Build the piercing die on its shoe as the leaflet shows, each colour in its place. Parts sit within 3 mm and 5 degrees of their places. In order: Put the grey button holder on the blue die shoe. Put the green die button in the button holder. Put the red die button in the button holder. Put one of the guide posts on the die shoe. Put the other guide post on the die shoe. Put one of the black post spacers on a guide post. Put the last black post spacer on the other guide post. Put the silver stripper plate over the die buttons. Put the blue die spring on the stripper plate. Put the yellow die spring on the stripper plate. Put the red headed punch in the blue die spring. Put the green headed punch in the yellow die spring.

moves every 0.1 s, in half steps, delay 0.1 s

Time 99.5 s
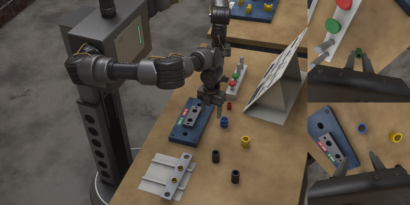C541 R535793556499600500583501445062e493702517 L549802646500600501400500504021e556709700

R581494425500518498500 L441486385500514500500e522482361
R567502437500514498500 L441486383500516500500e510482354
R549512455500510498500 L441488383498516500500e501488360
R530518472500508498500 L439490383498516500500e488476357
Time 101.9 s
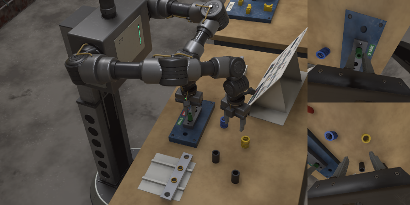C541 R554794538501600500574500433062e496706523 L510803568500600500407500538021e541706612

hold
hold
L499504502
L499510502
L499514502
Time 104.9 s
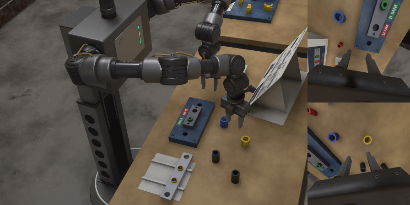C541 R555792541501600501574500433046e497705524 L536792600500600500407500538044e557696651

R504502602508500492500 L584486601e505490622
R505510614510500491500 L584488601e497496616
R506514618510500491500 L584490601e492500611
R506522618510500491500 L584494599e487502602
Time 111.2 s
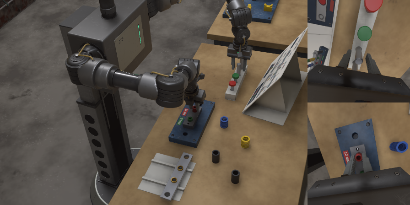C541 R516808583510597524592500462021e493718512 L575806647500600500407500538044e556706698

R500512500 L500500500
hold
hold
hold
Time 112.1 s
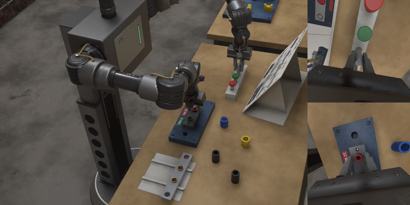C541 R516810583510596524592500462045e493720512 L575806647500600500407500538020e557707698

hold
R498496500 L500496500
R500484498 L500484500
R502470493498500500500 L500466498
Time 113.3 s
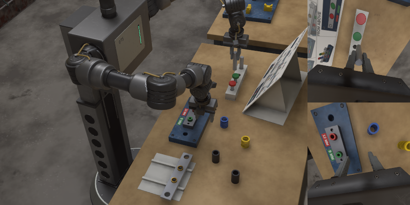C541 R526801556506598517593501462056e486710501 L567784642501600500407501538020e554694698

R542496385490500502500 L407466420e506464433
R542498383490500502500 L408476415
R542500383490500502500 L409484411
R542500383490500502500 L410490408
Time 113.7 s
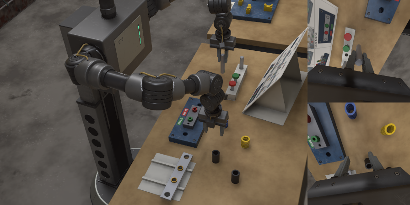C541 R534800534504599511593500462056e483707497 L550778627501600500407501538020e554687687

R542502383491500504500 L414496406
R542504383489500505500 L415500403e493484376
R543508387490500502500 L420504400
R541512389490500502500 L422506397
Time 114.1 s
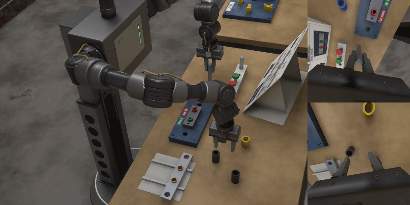C541 R542800512501600506593501462056e484707499 L534777610500600500407500538020e555685665

R536516401490500502500 L426510396
R530520419492500502500 L430514396
R520526448494500501500 L434518395e460514378
R510528475 L435520392e453516382
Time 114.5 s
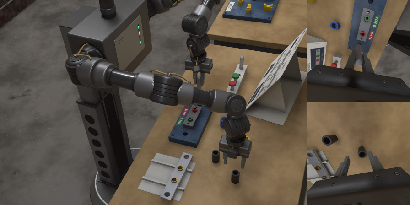C541 R549803494500600501593501462056e490713506 L521780590500600500407500538020e551685641

R502520493 L441524393e449520389
R500510500498500499500 L445528390e443528392
R500502500 L449532391e441532399
L454540394e438536406
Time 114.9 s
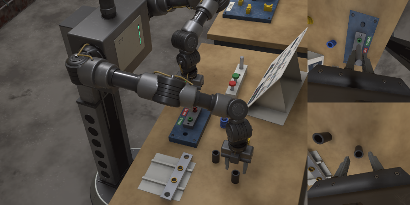C541 R550807492500600500593500462056e492718510 L510785569500600500407500538020e541689619

L466546409
L477550429
L490548459
L498538484
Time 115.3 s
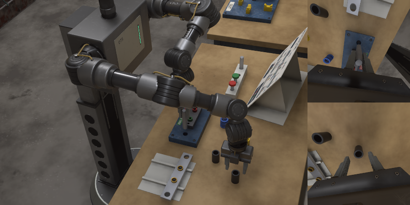C541 R550807492500600500593500462056e492717510 L503794553500600500407500538020e531697603

L504524501
hold
hold
hold
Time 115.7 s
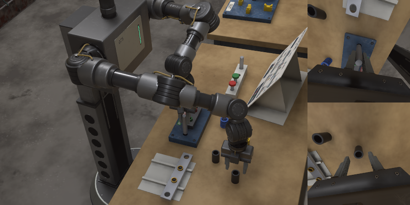C541 R550807492500600499593500462056e492717510 L503798552500600500407500538020e530701601

hold
L498504500
L499510502
L499514502
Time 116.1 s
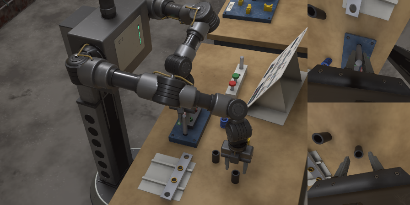C541 R550807492500600500593500462056e492717510 L503799552500600500407500538020e530701601

L499516502
L500520500
L500526500
L500526500
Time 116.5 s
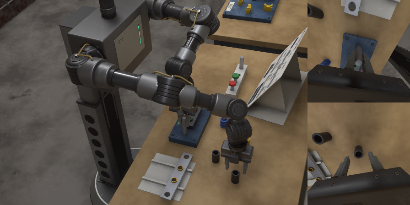C541 R550807492500600499593500462056e492717510 L503802552500600500407500538020e530704600

L498522500
L500512500
hold
hold
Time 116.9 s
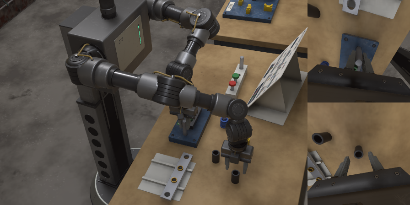C541 R550807492500600500593500462056e492717510 L503806552500600500407500538020e530707599

L500500500500500500524
hold
hold
hold
hold
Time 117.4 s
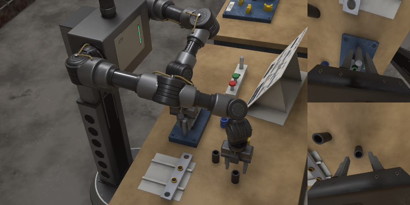C541 R550807492500600499593500462056e492717510 L503806552500600500407500538041e530708599

L499500502
L499498502
L500484500
L500468500
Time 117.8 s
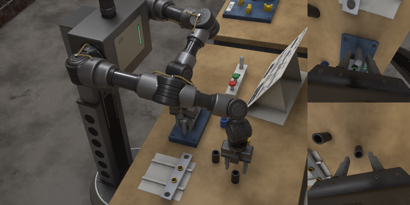C541 R550807492500600499593500462056e492717510 L503806552500600500408500538044e530708600

L500452500
L501446504
L510446514e511456522
L522450532e523454536
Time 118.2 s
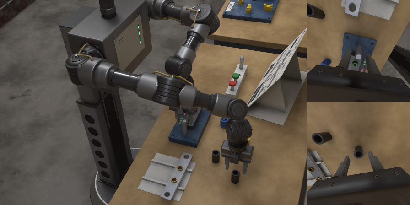C541 R550807492500600500593500462056e492717510 L503799552500600500407500538044e530702601

L543460560e545460559
L559470583e560468578
L571478598e568474595
L574484603e566478601
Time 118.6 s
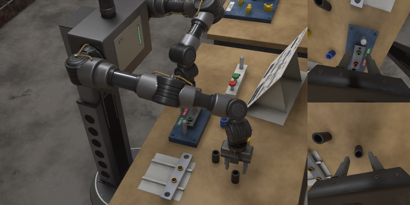C541 R550807492500600500593500462056e492717510 L510791562500600500407500538044e537695611

L574486604e561482607
L574488602e553484609
L574490604e548488614
L575492605e540490616
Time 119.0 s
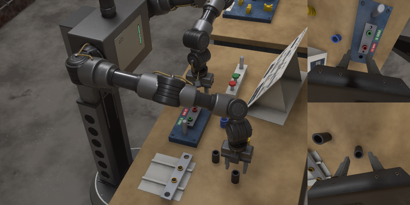C541 R550807492500600499593500462056e492717510 L524788581500600499408500538044e549691631

L573494606e535494619
L572494604e527496619
L572496602e520498619
L574496602e512498618
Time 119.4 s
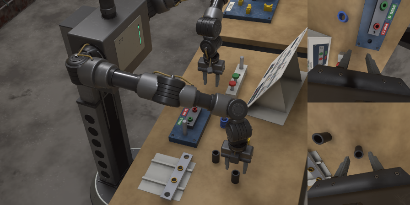C541 R550807492500600499593500462056e492717510 L538787601500600500408500538044e555690653

L574498604e506502618
L574498604e499504615
L574500604e494506611
L574500603e488508606
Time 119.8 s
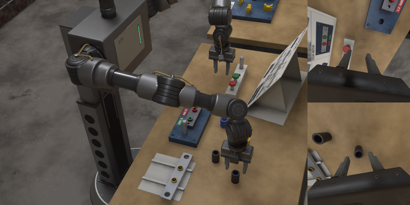C541 R550807492500600500593500462056e492717510 L552786620500600500408500538044e557690676

L574502603e485512600
L572504604e482514589
L574506602e480514581
L571510600e480514571
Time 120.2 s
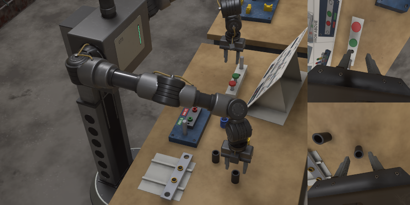C541 R550807492500600499593500462056e492717510 L566787640500600500408500538044e554692695

L565514591
L553516576
L536522549
L518526524
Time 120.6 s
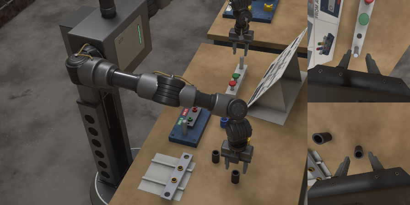C541 R550807492500600499593500462056e492717510 L578789658500600500408500538044e551696707

L506520509
hold
L500500500500500500500
hold
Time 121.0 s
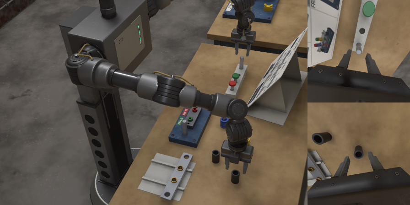C541 R550807492500600500593500462056e492717510 L581793661500600500408500538044e551698708

hold
L500518500
L500536498e507534502
L500554500e510550500
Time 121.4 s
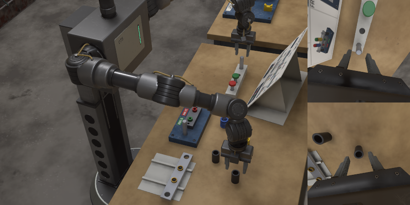C541 R550807492500600499593500462056e492717510 L581794661500600500408500538044e551698708

L500558500
L500552500
L500538500
L498520499
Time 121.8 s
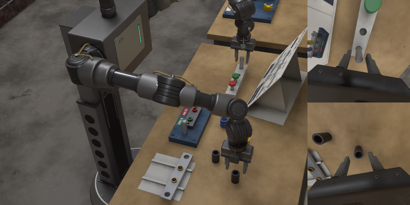C541 R550807492500600499593500462056e492717510 L581805661499600500408499538044e553707708

hold
hold
hold
L500500500500500498460
L500500500500500500460
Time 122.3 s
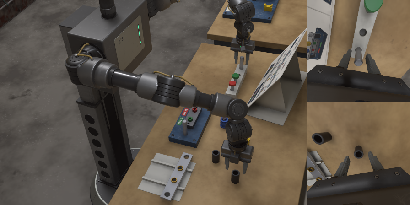C541 R550807492500600499593500462056e492717510 L580806661500600500408500538044e553708707

L500500500500500500460
L500498500500500500473
hold
hold
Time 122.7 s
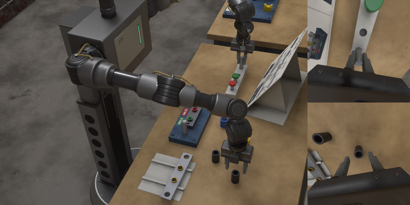C541 R550807492500600499593500462056e492717510 L581806661500600500408500538020e553708708

L500496500
L500482500
L500466500
L500450498
L497444497
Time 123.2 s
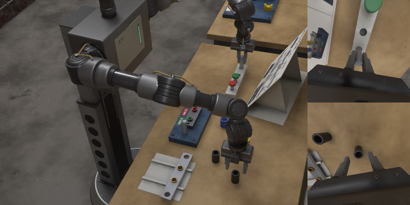C541 R550807492500600499593500462056e492717510 L581804661500600500408500538020e552707708

L484444483
L467452467
L445464443
L428474423e514476454
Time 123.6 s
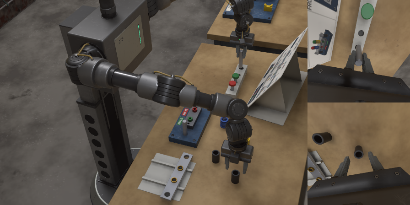C541 R550807492500600499593500462056e492717510 L578794658500600500408500538020e552702709

L417482411e518478440
L414486406e521482425
L411490404e521486417
L411494404e521486407
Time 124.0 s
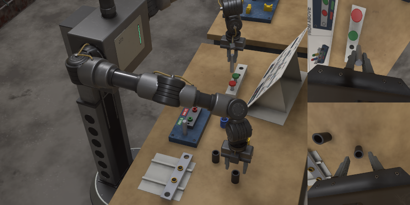C541 R550807492500600499593500462056e492717510 L564790643501600500408501538020e555698699

L412498408e517488399
L412500406e513488390
L412502406
L411502404
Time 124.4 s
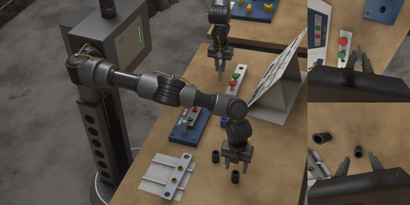C541 R550807492500600499593500462056e492717510 L548790625500600500407500538020e558696680

L412506408
L414512409
L423518420
L437524433
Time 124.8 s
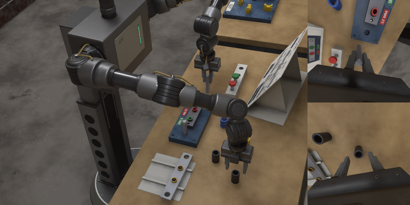C541 R550807492500600499593500462056e492717510 L531791608500600500408500538020e558697656

L462530460e487520435
L484532483
L498522499
hold
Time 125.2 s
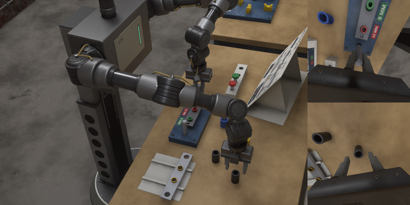C541 R550807492500600500593500462056e492717510 L522797598500600500408500538020e555701642

hold
hold
hold
R498522500 L500504500
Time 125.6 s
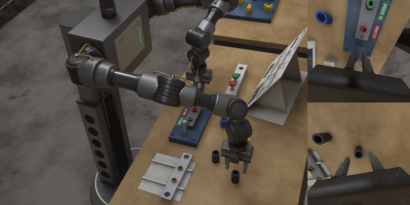C541 R550807492500600499593500462056e492717510 L522798598500600500408500538020e556702642

R498542500502500500500 L499510502
R498554500 L499516502
R500544498 L500516500
R498526500 L500522500
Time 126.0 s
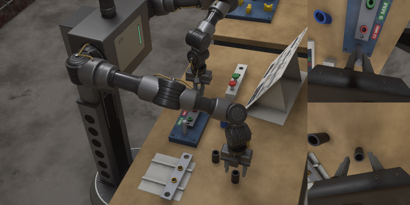C541 R550813492500600500593500462056e492722510 L522800599500600500408500538020e556703641

R498510500 L500526500500500498500
L500526500
L500522500
hold
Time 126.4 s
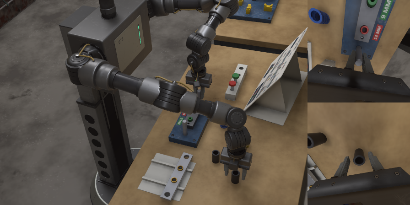C541 R549816492500600500593500462056e492725511 L522805598500600500408501538020e556707640

L500504500
hold
hold
R500498500500500500471 L500502500500500500536
hold
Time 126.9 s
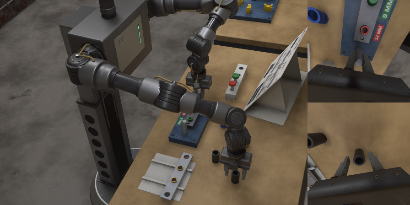C541 R549816492500600500593500462056e492725511 L522806598500600500408501538020e556709640

hold
R500500500
hold
hold
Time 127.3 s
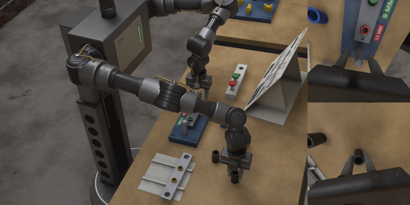C541 R550816492500600500593500462032e492725511 L522807598500600500408500538056e556709640

R500492500500500500495 L500490500
R500476502 L500476500
R494454508 L500460500
R482434521 L498450500
R468424539 L503446497498500500500
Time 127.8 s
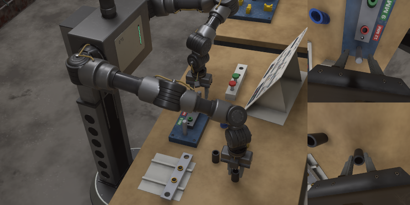C541 R550813492500600500593500462032e491721509 L523803598500600500408500538056e556706641

R454420558 L511446487494498501500
R444426575 L530454470488496503500
R438434585 L553464446483494506500e506482535
R433444588 L573474429477492508500
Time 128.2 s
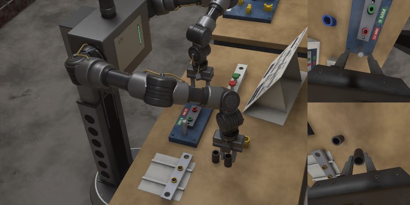C541 R542799502501600500593499462032e484706499 L525793596500600496407501537056e556699645

R431452591 L585480418475490508500
R428458593 L590488413473490508500
R426462596 L592492410471490509500
R426466596e490470502 L590498413471490509500e507532504
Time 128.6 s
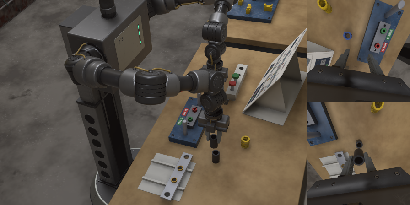C541 R529789518501600500593499463032e478697493 L539789581495598481405501532056e558700650

R427470598e498472511 L590502413471490507500e503532495
R427476598e506476517 L583508418475490506500
R427480598e513470530 L573514429477490506500
R429490591e518464539 L556518443481492505500
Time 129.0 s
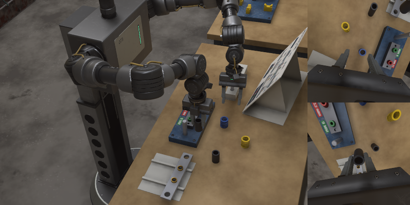C541 R516783536501600500593499462032e476692494 L556789565491593464403501526056e559707650

R437502581e522476540 L538522462484494504500
R454516558e522498530 L520518479
R475528533 L508512492
R492528510
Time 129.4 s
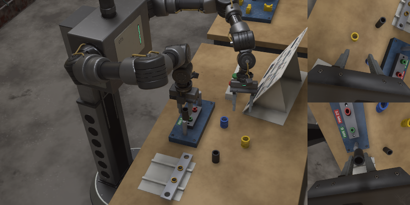C541 R504783551500600500593500463032e480688501 L565793557490589455402500522056e559713647

hold
hold
hold
hold
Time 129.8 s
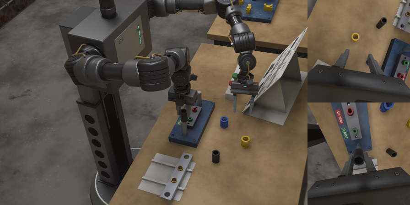C541 R503787552500600500593500462032e482691502 L565793557490589455402500521056e559713647

hold
R500506498
R500512498
R500516500
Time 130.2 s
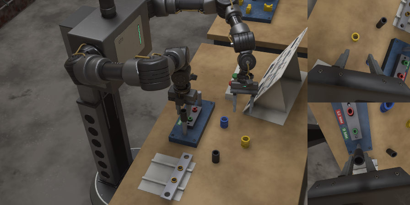C541 R503787552500600500593500462032e482691502 L565793557490589455402500521056e559713647

R500514502
R499518502
R498524500
R500534500
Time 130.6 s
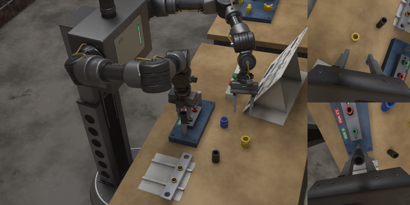C541 R503790552500600500593500462032e483694502 L565793557490589455402500521056e559713647

R500544498
R500552500
R498556500
R498552500
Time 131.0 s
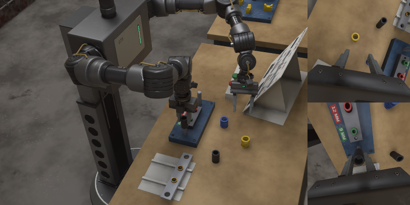C541 R503798552500600500593500462032e485700502 L565793557490589455402500521056e559713647

R498544500
R500534500
R500522500
R500512500
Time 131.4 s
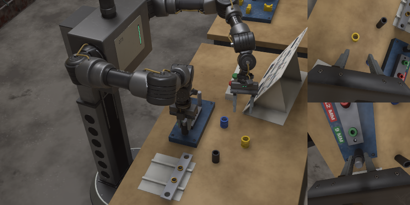C541 R503807552500600500593500462032e486708502 L565793557490589455402500521056e559713647

hold
hold
R498502500500500500537
hold
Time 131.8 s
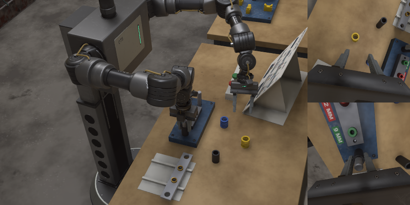C541 R503809552500600500593500462032e487709502 L565793557490589455402500521056e559713647

hold
hold
hold
hold
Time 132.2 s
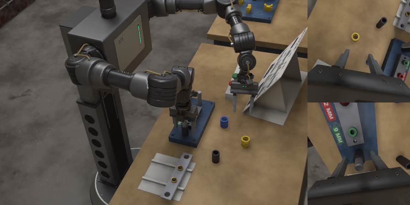C541 R503809552500600500593500462069e487709502 L565793557490589455402500521056e559713647

R500490500 L495494495
R500476500 L488484486
R499460494e490462494 L474480469
R496452484e482452486 L459482450
